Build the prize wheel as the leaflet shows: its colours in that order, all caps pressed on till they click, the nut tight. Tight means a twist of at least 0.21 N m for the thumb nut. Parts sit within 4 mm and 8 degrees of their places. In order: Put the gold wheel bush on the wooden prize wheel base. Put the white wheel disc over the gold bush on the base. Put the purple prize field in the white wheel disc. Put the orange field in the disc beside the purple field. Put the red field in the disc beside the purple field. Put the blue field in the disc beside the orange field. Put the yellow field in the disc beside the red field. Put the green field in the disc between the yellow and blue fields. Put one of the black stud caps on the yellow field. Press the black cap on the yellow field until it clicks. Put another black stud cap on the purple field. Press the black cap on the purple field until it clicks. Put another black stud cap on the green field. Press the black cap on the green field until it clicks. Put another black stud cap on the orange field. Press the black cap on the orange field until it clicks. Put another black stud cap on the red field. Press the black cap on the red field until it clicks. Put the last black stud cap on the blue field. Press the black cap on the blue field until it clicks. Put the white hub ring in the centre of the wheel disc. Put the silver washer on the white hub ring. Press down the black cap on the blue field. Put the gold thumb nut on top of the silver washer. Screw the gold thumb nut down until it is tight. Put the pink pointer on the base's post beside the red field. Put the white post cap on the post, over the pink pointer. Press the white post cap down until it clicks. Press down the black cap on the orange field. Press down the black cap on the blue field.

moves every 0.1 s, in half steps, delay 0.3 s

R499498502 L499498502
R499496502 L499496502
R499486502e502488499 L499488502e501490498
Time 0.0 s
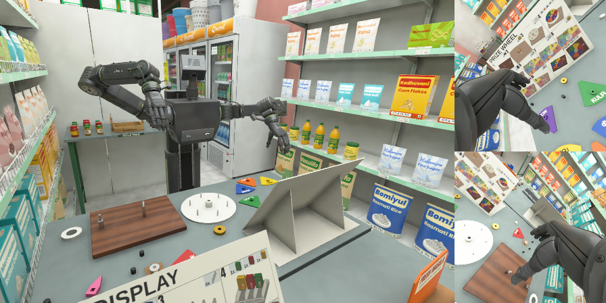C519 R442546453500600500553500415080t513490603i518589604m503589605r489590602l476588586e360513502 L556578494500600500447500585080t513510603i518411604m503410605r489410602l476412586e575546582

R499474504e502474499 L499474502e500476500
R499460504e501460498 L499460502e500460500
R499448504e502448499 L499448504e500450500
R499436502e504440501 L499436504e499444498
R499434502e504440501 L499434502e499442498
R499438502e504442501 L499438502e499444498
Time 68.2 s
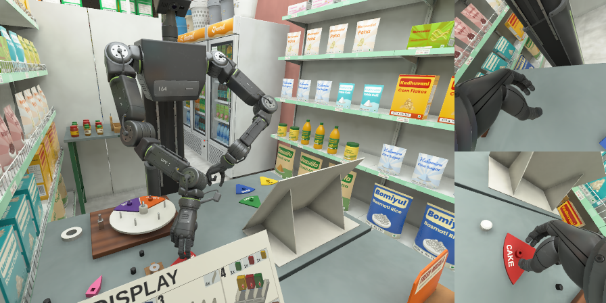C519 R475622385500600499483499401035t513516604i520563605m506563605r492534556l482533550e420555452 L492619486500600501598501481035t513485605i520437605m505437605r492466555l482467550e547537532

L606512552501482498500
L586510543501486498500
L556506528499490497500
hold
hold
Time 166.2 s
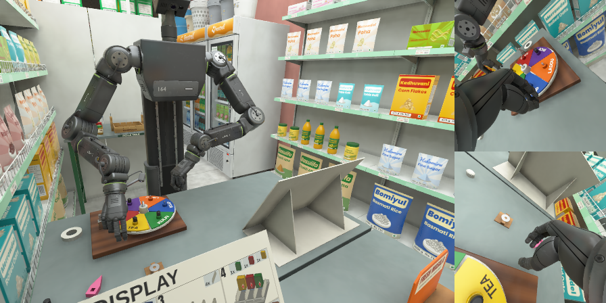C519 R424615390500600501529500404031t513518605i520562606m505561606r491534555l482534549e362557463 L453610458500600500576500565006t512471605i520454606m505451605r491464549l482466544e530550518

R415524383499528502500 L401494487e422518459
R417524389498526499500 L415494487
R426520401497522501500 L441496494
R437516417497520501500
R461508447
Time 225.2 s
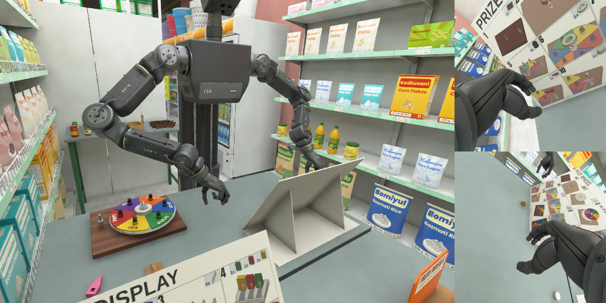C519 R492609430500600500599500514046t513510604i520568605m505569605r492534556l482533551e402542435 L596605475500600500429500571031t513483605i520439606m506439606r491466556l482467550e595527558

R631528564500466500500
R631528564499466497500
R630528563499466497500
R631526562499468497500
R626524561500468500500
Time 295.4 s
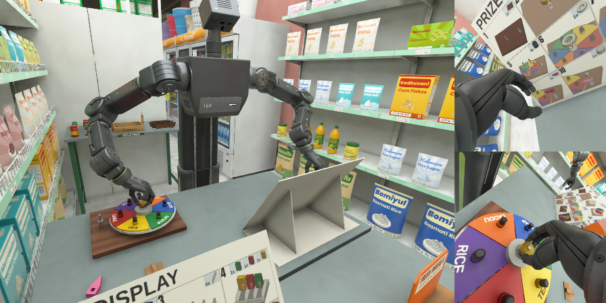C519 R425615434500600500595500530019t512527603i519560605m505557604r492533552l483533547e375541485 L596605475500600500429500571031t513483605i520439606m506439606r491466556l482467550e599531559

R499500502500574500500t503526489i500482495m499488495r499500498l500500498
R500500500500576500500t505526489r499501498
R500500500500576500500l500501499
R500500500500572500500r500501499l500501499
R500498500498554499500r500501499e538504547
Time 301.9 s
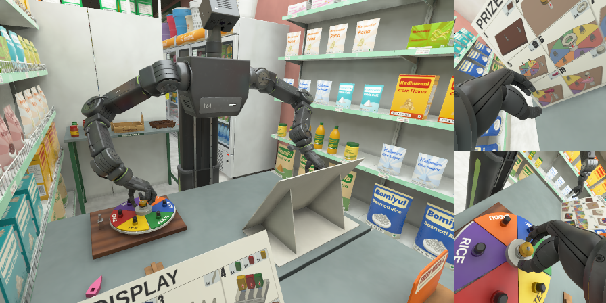C519 R426614434500600499589500546039t512513605i521564605m505565605r492534554l482533548e374540479 L596605475500600500429500571031t513483605i520439606m506439606r491466556l482467550e599531559

R499500502500508500500t500511500i500490500m500489500
R499500502500508500500t501507498i499497499m500499499l501500499
R497500501500510500500t503519492i498491496m500494496r500500498l501500498
R497500501500512500500t505533483i498484493m499487493
R498500499500528500500t504528487i498485495m499488495r500500497l500500498
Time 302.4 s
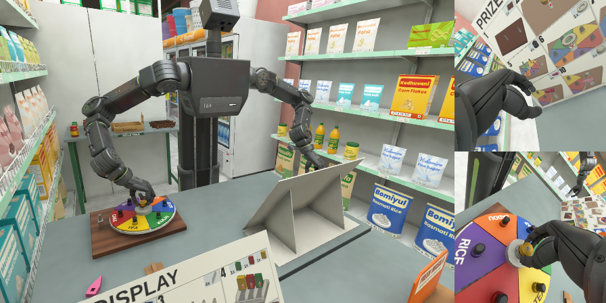C519 R426614434500600499590500544022t512523605i520558606m505557606r492533555l482533550e374540480 L596605475500600500429500571031t513483605i520439606m506439606r491466556l482467550e599531560

R500498500498548499500t505523490m499489496l500500498
R500498500498564499500t506526487i497483494m500487494r500500498e522518577
R500498500498572499500t508530484i497481493m500485493r500500498l501500498e539532596
R500498500500574500500t510532483m500484492r500500498e561548607
R501498498500576500500t512532483m499483492r500500498l500500498e569546604
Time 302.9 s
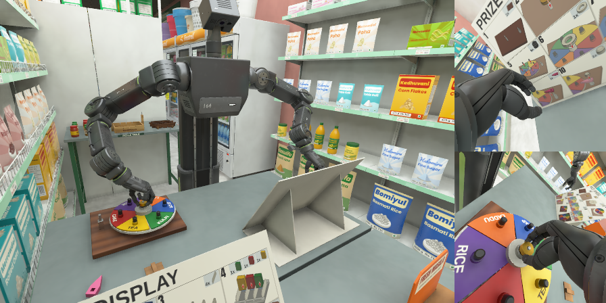C519 R425615434500600500594500534019t510526603i521558605m505557604r492533553l482533548e375541485 L596605475500600500429500571031t513483605i520439606m506439606r491466556l482467550e599531559

R499498497500576500500t515531483r500500498l500500498
R500498496500578500500
R499498497500578500500t518531483r500501498l500501498
R499498497498574499500
R500496504498554499500t513533482i496478492m499484494e543504553
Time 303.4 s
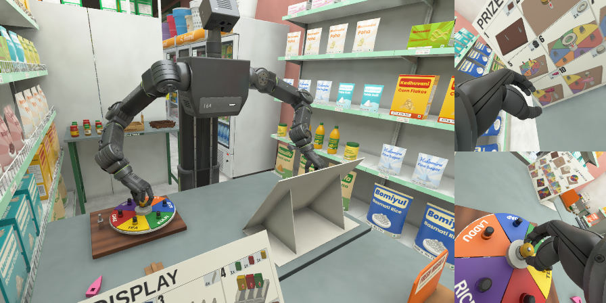C519 R426615434500600500598500480016t503528602i522556604m506557603r492533550l482533545e385549504 L596605476500600500429500571031t513483605i520439606m506439606r491466556l482467550e599531560

R500496507498532499500
Rt513529484i494477492r499501500l500501499
R502496508t514523488i493479493m499488495
Rt513517493i495481494m499491496
Rt510505499i501485496m499492497r500501499
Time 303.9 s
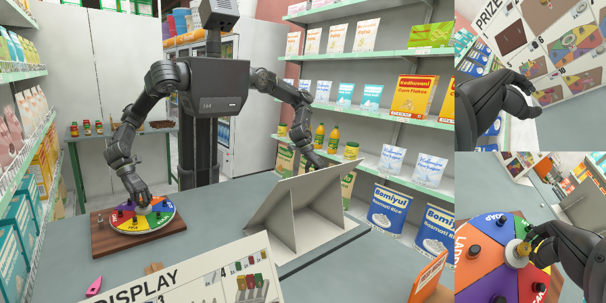C519 R425615433501600499580499441000t502539598i524555604m505548602r492534548l482534543e395551515 L596605475500600500429500571031t513483605i520439606m506439606r491466556l482467550e599531559

R496500511502498501500t508502500i498488496m499493497r500501500l500500501
R496500511502494501500t506490504i499497498m499501499r500500502l501499503
R497500512502478501500t507475508i500508500m500510501r500499507l501498506e489502487
R497500512502446501500t506469508i501512500m500514501r500499505l500499504e472502461
R497500512502418501500t507464508i501513500e449496432
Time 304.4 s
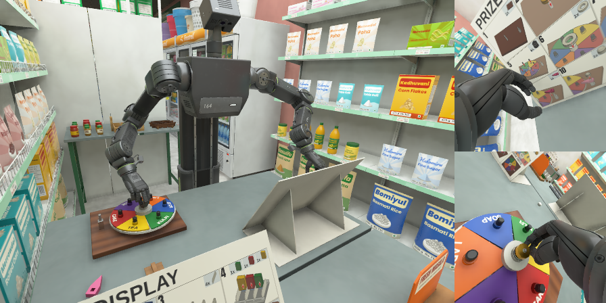C519 R426614432501600499579499438000t506546597i520552606m506550604r491535547l482535542e395551516 L596605475500600500429500571031t513483605i520439606m506439606r491466556l482467550e599531560

R496502511502400501500t510460507i500507500r500500502l500500501e433486408
R494506510502392501500t513459505l500500501e423474389
R492510507502390501500t517460503e428470377
R495506501501406498500t510484500r500500501l500500501e439466386
R497500498501438498500t499508501r500500501
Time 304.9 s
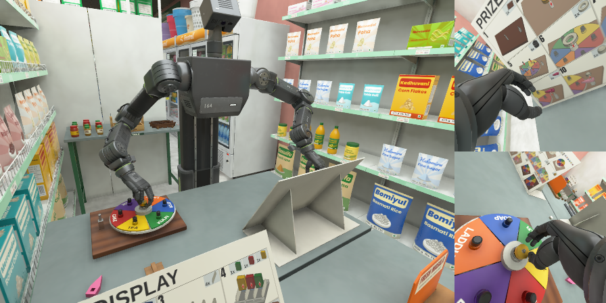C519 R427613433500600499596500471019t503533599i520565605m506564605r491534553l482534548e389550507 L596605475500600500429500571031t513483605i520439606m506439606r491466556l482467550e599531560

R500498500t495516501
Rl501500501
R501498503500496500500t497507500
Rt499503500
Rt499501500i500498500m500498500l500499501
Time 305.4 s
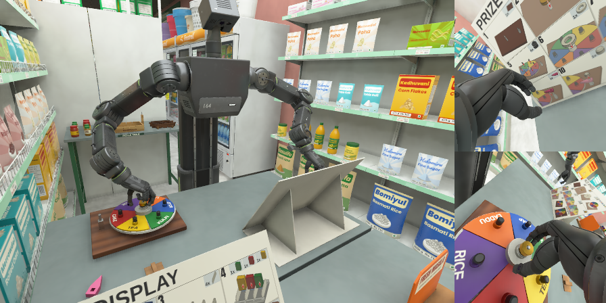C519 R425615434500600499596500526046t515506605i520565605m506565605r491534555l482533549e378545489 L595605475500600500429500571031t513483605i520439606m506439606r491466556l482467550e599531559

R500500500500502500500t500506500i500492500m500492500
R500500500500506500500t500511500i500488500m500488500
R499500502500508500500t500512500i500489500m500489500
R499500502500508500500t500507500i500500499m500497500
R497500501500508500500t501507498i499494498m499496498l500500499
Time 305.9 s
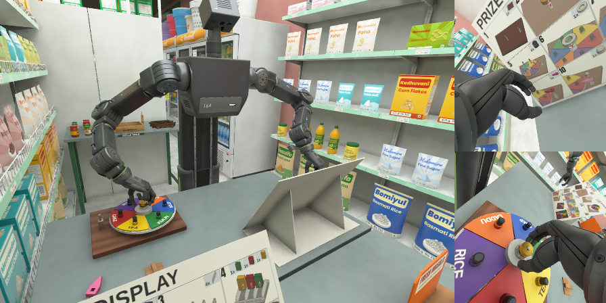C519 R426614434500600499596500528036t513514605i520563605m506562605r492534555l482533550e378545488 L596605475500600500429500571031t513483605i520439606m506439606r491466556l482467550e599531559

R496500500500512500500t503523491i498486495m499488494r500500498l501500498
R497500501500528500500t504529487i498482494m499484492
R497500501500550500500t504527488r500500498l501500498
R499500502500566500500t506529486i496481493m499483491r500500498l501500498
R497498501500576500500t508532483i495479492m499481490r500500498e555528589
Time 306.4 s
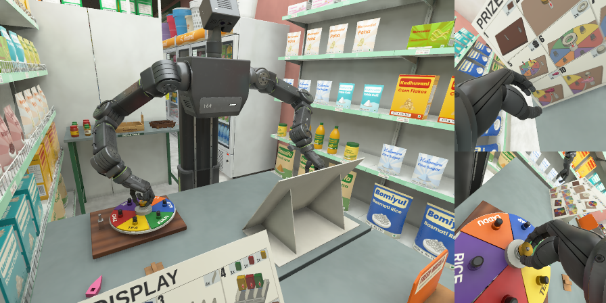C519 R426614434500600499598500522021t512524604i520558605m505556606r492534555l482532550e378545490 L596605475500600500429500571031t513483605i520439606m506439606r491466556l482467550e599531560

R499498502500578500500t510533482i495478492r500500498l500500498e568534595
R498498499500580500500t513533482r500500498l500500498
R498498503500580500500t514535481i497474490m499481492r500500498
R500498504498576499500e561510574
R499498506498556499500t512532482i496478491r500500498l500501498
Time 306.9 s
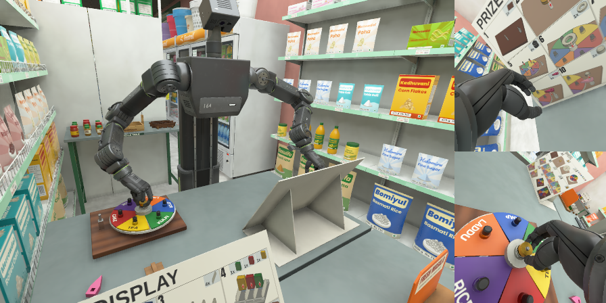C519 R426615434500600500598500480014t506527602i520557605m505552603r492534552l483533547e385549504 L596605475500600500429500571031t513483605i520439606m506439606r491466556l482467550e599531560

R500498507500534500500t512526487i496477492m501490496
Rt511516493i499482494m501495498r500501498
Rt510508498i502487497m501498500l500501499
R503498511t509503500i500490497m501500500r500501499
Rt508500501i500492498m501502501
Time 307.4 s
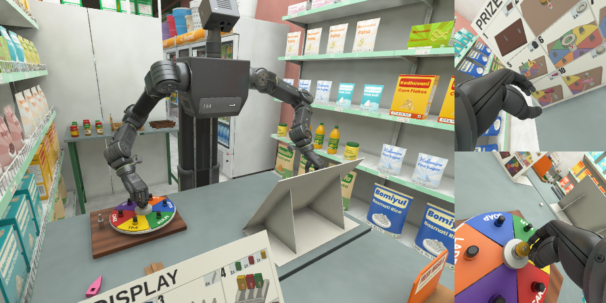C519 R425615433501600499579499439000t504537599i516553605m503542601r492534549l482533544e396552516 L595605475500600500429500571031t513483605i520439606m506439606r491466556l482467550e599531559

R502498513500496500500t508499501i500493498m500504501
R502500513500494500500t508492502i500500499m500510502r500500502l500500501
R503500511500472500500t507484503i500508499m501517502r500499505l500499504e479494481
R503500511502430501500t507480503i500511499m501518502r500499504e458498445
R502500508499390502500t509481503i500510500l501498504e429490403
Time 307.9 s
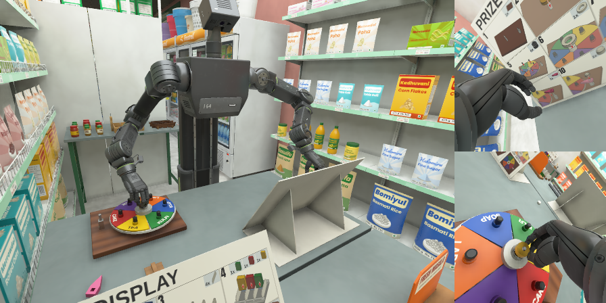C519 R425614432500600499578499437001t505535601i520553606m505544603r492535548l482534543e397552517 L596605475500600500429500571031t513483605i520439606m506439606r491466556l482467550e599531560

R501498503500366500500t507489501i500506500r500500502e407476365
R498498496500376500500t502497500i500502500l501499502
R496498495501416498500r500500502l500500501
Rt499502500i500499500r500500502
R499498502l500501501
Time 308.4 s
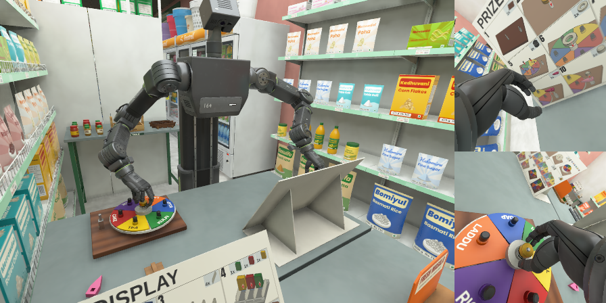C519 R426614435499600499598500481039t513513604i520565605m506564605r492534552l482532548e387551505 L596605476500600499429500571031t513483605i520439606m506439606r491466556l482467550e599531560

hold
hold
R500500500500502500500t499502500i500498500m500498500
R500500500500506500500t499507500i500492500m500492500
R500500500500508500500t500512500i500488500m500488500
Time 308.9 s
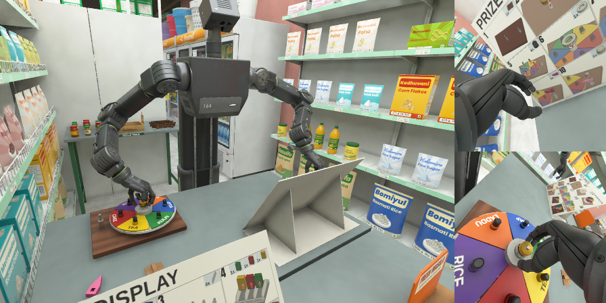C519 R426614434501600499598500518038t513514604i520565605m506564605r492534555l482533550e381548493 L596605475500600500429500571031t513483605i520439606m506439606r491466556l482467550e599531559

R499500502500508500500t500511500m500492500
R499500502500508500500t501507498i499497498m500498498
R497500501500512500500t502519492i498490496m499492495r500500498l500500498
R497500501500532500500t505533483i497483493m499485491
R497498501500552500500t506535482i497480493m499484492r500500497
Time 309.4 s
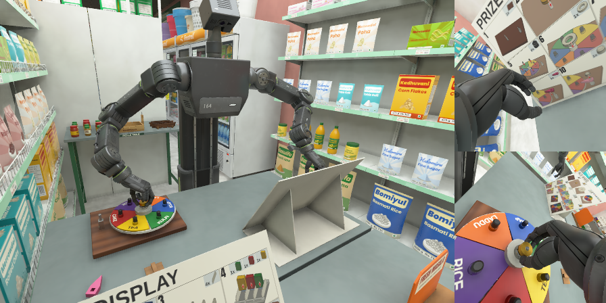C519 R426614434500600499599500514023t512522605i521559606m506557606r492534555l482533550e381548494 L596605475500600500429500571031t513483605i520439606m506439606r491466556l482467550e599531560

R499498502500568500500t507535482i497476492m499483493l501500498
R500498504500574500500i497475491r500500498
R500498504500578500500t511532482i497474490m500485494r500500498l501500498
R500498504500578500500t514533481i495474489m501486494r500500498l500500498
R501498505500580500500t515531482i498472489m501492498r500500498
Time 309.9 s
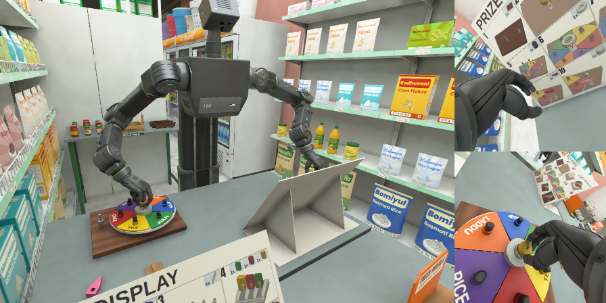C519 R425615433500600500599500490013t508529602i520558605m504551602r492534552l482533548e384549501 L595605475500600500429500571031t513483605i520439606m506439606r491466556l482467550e599531559

R502496508500574500500t511527485i501478492m501494498r500500498l500500498
R504496514500554500500t509521489i497481493m502495498r499501498
Rt508515493i500485495m501495498l500501499
Rt508508498i504489497m500497499l500501499
R504498509500504500500t507503500i502491498m500499500r500501499
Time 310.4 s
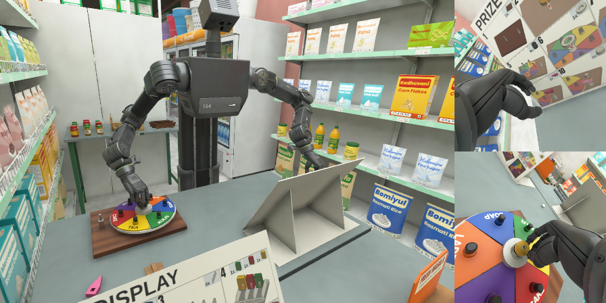C519 R425615432500600500580500440000t507538600i517552604m503542601r492534549l482533545e396552516 L595605475500600500429500571031t513483605i520439606m506439606r491466556l482467550e599531559

Rt507501501i500493498m500501500l500501499
Rt506499501i499495499m500501501r500501499
R502498508t506497501i499497499m500503501r500501500
R500500504t506490503i500503500m501509502r500499502l500500501
R497500501t506482503i501510500m501515501r500499506l501499504e504506498
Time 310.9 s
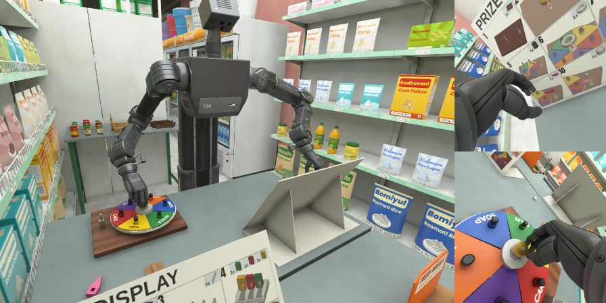C519 R425614433500600499571499430000t507536601i520552605m505545603r492535548l482534543e400553519 L595605475500600500429500571031t513483605i520439606m506439606r491466556l482467550e599531559

Rt506480503i500512500m500516501r500499504l501498506e505504499
Rt506481501i500510500m500511500
R501500503t503490500r500500502
R502500504500492500500t501497500l500500502
R503500506500478500500t500501500
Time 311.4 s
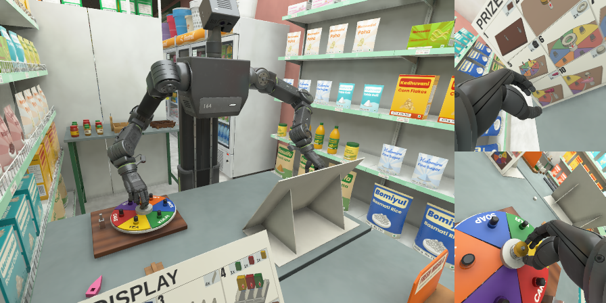C519 R425614433500600500571500430026t510521604i520560606m506560605r492534552l482533546e401554519 L596605475500600500429500571031t513483605i520439606m506439606r491466556l482467550e599531560

R502500508500464500500r500500502
R501500510500454500500
R502500508500436500500
R501500505500410500500e422478416
R502500501500386500500
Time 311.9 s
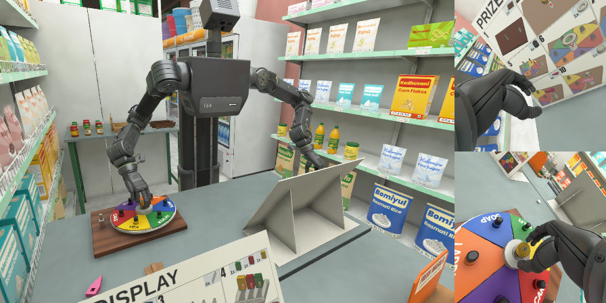C519 R426614434500600499576500435039t513513604i520565605m505565605r492534554l482533550e398552518 L596605476500600500429500571031t513483605i520439606m506439606r491466556l482467550e599531560

R498500499500372500500
R497498498500390500500e433470371
R497498498503428499500
hold
hold
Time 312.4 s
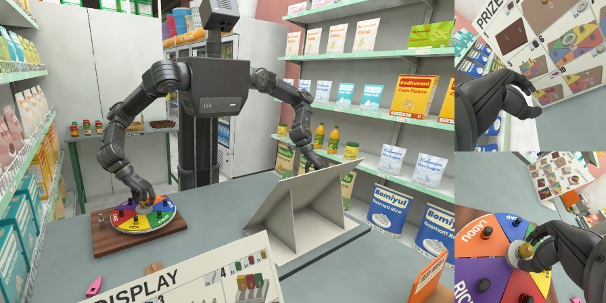C519 R426615435500600499599500486038t513514604i520565605m505565605r492534555l482533550e383548500 L596605476500600500429500571031t513483605i520439606m506439606r491466556l482467550e599531560

R501498503500496500500
hold
R499500502t500502500i500497500m500497500
R497500501500504500500t500508500i500491500m500492500
R499500502500506500500t499511500i500488500m500488500
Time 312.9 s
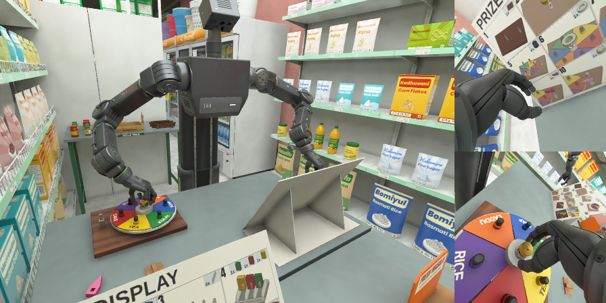C519 R426614435500600500596500526038t513514604i520565605m505565605r492534555l482533550e378545489 L596605475500600500429500571031t513483605i520439606m506439606r491466556l482467550e599531559

R500500500500508500500t499511500i500492500m500490500
R500500500500508500500t500501500i500498499m500499500
R497500501500510500500t501509497i499493497m500496497r500500499l500500499
R497500501500510500500t503525490i498485495m499488494r500500498l500500498
R498500499500510500500t506538480i497478492m499480490
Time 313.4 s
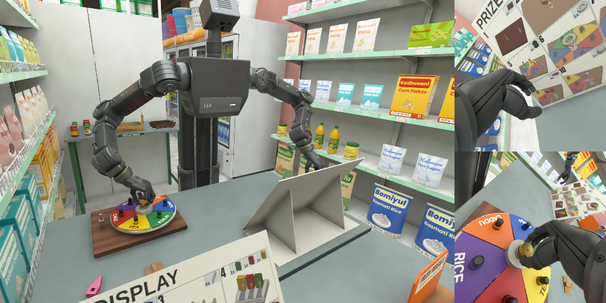C519 R426614435500600500597500524023t512522605i520558606m505557606r492534555l482533550e378545490 L596605475500600500429500571031t513483605i520439606m506439606r491466556l482467550e599531560

R498500499500512500500i497478492r500500498l501500498
R498498499500530500500t508536481i496476491m499479490r500500498l501500498
R499498502500550500500r500500498
R499498502500564500500t509536480r500500498l500500498e537516577
R496498502498572499500m495479490r500500498l500500498e559528590
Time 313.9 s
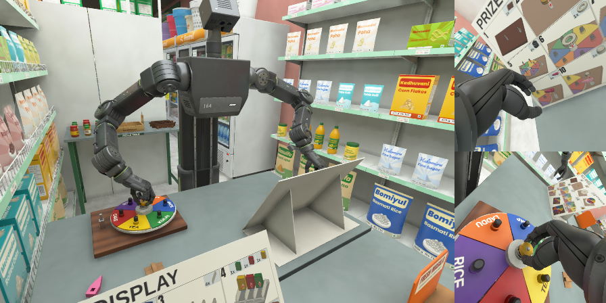C519 R426615435500600500598500517019t510525603i522557605m507556605r492534553l482533548e379545492 L596605475500600500429500571031t513483605i520439606m506439606r491466556l482467550e599531560

R497498501498574499500e570532591
R497498498500572500500t516534481i494480492r500500498l500501498
R498498496500552500500t518532483m499482491r500500498
R498498496t520529485i493481492m500484492r500501498
Rt512524489i495484494m500488494l500501499
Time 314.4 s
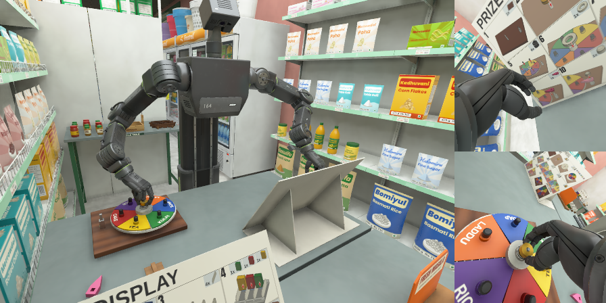C519 R426614435501600500597499477015t504527602i524554605m505555605r492534550l482533545e387549506 L596605476500600500429500571031t513483605i520439606m506439606r491466556l482467550e599531560

Rt510524490i496481494m500489496
Rt509522491i497481494m500493497r499501499l500501499
Rt510520492m500493497
Rt510516495i496484495m500495498r500501500
R501498510t509502500i498495498m500505501r500499502l500500502
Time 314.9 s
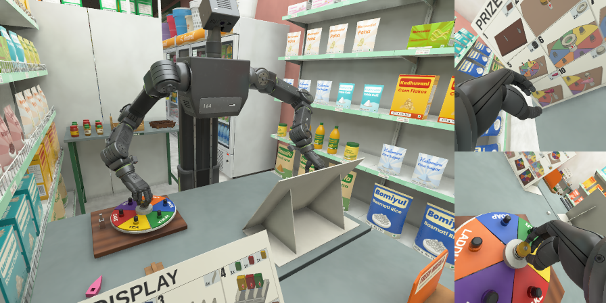C519 R426615434501600499590499456007t505531601i521556606m505546602r492535548l482534543e392551512 L596605475500600500429500571031t513483605i520439606m506439606r491466556l482467550e599531559

R501494510t507486503i498506500m500516503r500499506l501498505
R501490510t507480503i499511500m500519503r500498507l501498506
R501478503t509479502i499511499m501519501e502500504
R499460490500494500500t507486500i499507499m500509500r500500503l500500503e499502495
R495458460500488500500t502496500m500503500
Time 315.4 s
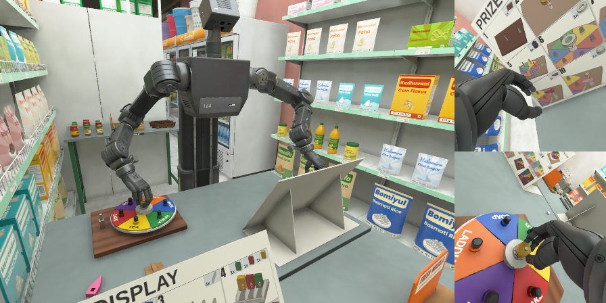C519 R426614434501600499589499455018t505526603i521558606m505555604r492534551l482534546e392551513 L596605475500600500429500571031t513483605i520439606m506439606r491466556l482467550e599531559

R490472421500482500500t500501500i499500500m500499500l500500501
R488494389500480500500
R485510369500478500500m500499500
R487520363499478502500
R487526363499478502500e478510342
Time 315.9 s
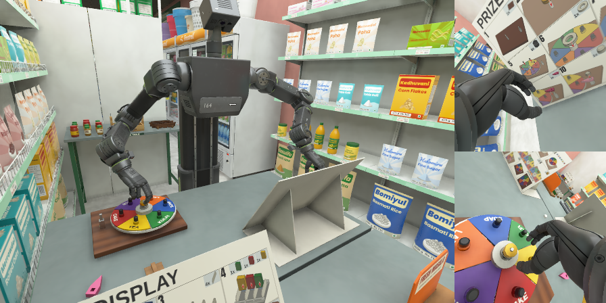C519 R425608427500600499592499461044t513511604i520567605m505567605r492534555l482533550e390552508 L596605476500600499429500571031t513483605i520439606m506439606r491466556l482467550e599531560

R487528366499478502500e480490338
R485532366499478502500e495486340
R485532366497478501500e516488345
R483534365497478501500e532486345
R485534366497478501500e550482342
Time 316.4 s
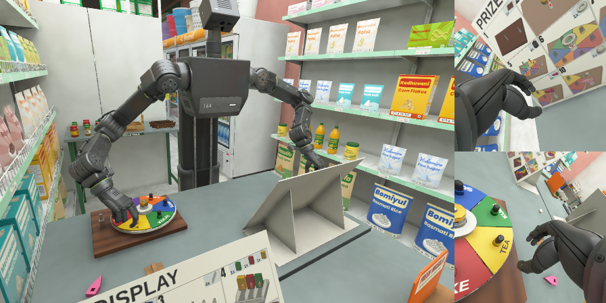C519 R423612403501600500597499475042t513512604i520567605m505567605r492534555l482533550e385556476 L596605475500600500429500571031t513483605i520439606m506439606r491466556l482467550e599531560

R485534366497478501500e571476338
R482530374496480502500e593476343
R482524391496484502500e611472352
R489514422498488503500
R497506457499492502500
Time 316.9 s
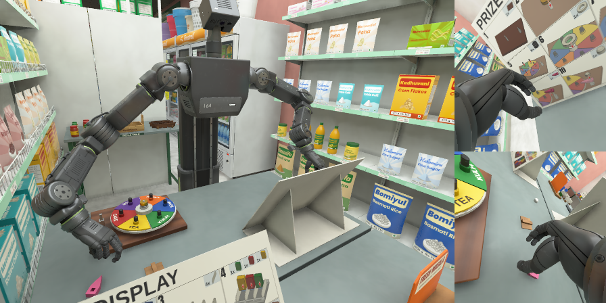C519 R420621372501600501600499493042t513512604i520567605m505567605r492534555l482533550e392553444 L596605475500600500429500571031t513483605i520439606m506439606r491466556l482467550e599531560

hold
R504500498
hold
hold
hold
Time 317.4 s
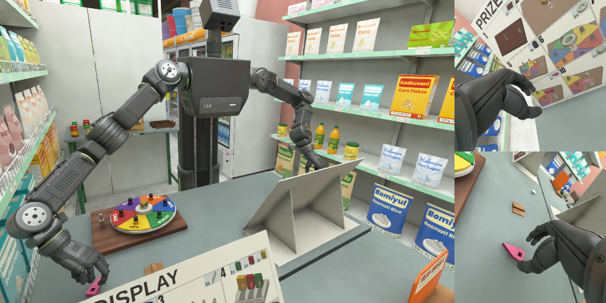C519 R418624360501600500600499499042t513512604i520567605m505567605r492534555l482533550e409549422 L596605475500600500429500571031t513483605i520439606m506439606r491466556l482467550e599531560

hold
hold
hold
hold
R499496502e492508507 L499496502e503500499
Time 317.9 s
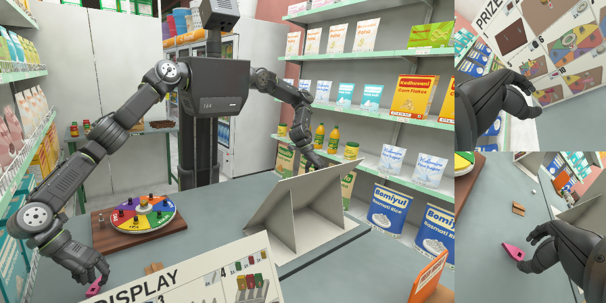C519 R419624359500600500600500499042t513512604i520567605m505567605r492534555l482533550e410548421 L596605475500600500429500571031t513483605i520439606m506439606r491466556l482467550e599531560

Re481516512 Le504502500
Re471526518 Le506506501
Re467532520 Le508510502
Re466534519 Le508512502
Re469534517 L501500503e508512502
R501500503e474528513 Le506510501
Re483522509 L501502503
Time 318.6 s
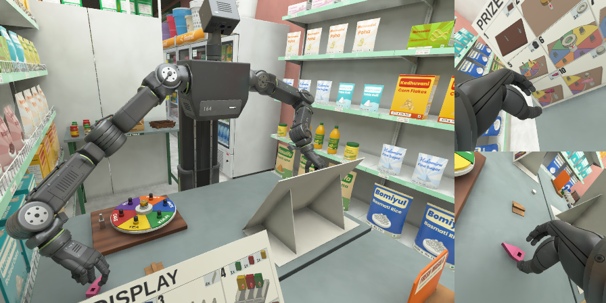C519 R418624359500600500600500499042t513512604i520567605m505567605r492534555l482533550e406552424 L596604475500600500429500571031t513483605i520439606m506439606r491466556l482467550e600532560

hold
L499500502
hold
hold
R501514503500498500500t500503500i500497500m500497500
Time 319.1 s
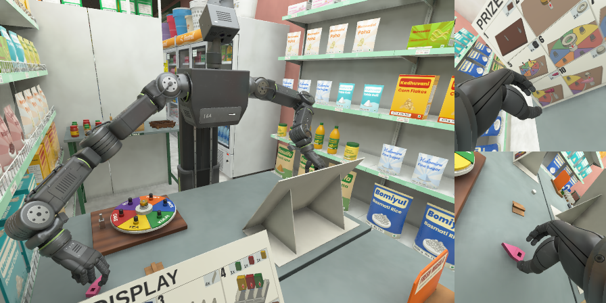C519 R418624359500600500600500499042t513512604i520567605m505567605r492534555l482533550e401557426 L596605475500600500429500571031t513483605i520439606m506439606r491466556l482467550e601534560

R500530500t500505500i500495500m500495500
R500538500
R502538501500498500500t499504500i500495500m500495500
R501530503t499503500i500495500m500495500
R501520503t500503500i500495500m500495500
